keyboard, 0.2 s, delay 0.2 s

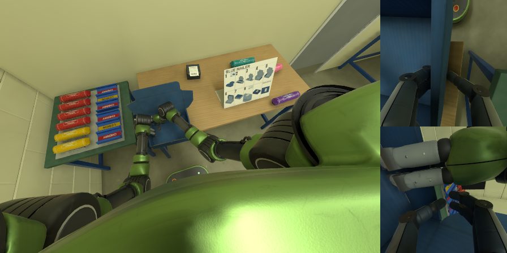R -301 799 379, -88 47 -8, -46 -88 -5, 5, tips 0 -4 139, 12 18 146, -12 18 146. L -282 869 315, 21 98 5, -95 22 -21, 5, tips 0 12 144, 12 -10 145, -12 -10 145. Base. Camera 893, 0 91 41, 100 0 0

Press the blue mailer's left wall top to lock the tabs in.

R> z46 thumb 0 -6 0 L> x5
